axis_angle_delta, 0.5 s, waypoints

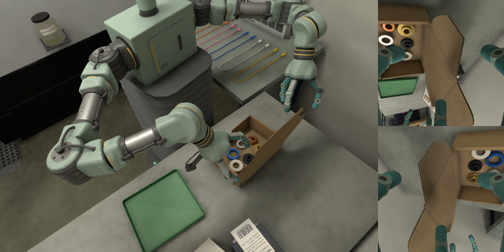R 528 -138 245, 34 38 -86, -76 65 -1, 105, tips 0 -63 146, 51 30 147, -51 29 147. L 544 167 244, 30 -42 -86, 82 57 1, 105, tips 0 64 147, 51 -29 147, -52 -30 147. Base. Camera 719 -405 869, -49 34 -80, 68 72 -12

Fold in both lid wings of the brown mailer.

right position: 1.9 0.4 -3.5; rotation: -0.29 -0.96 0.06 0.4; gripper: 7.4; thumb: 0.0 1.5 0.0; index: -1.5 -0.9 0.0; middle: 1.3 -0.8 0.0
left position: 1.9 -0.5 -3.5; rotation: 0.28 -0.88 -0.38 0.5; gripper: 7.3; thumb: 0.0 -1.5 0.0; index: -1.5 0.8 0.0; middle: 1.5 0.8 0.0
base: 0.0 0.0 0.0
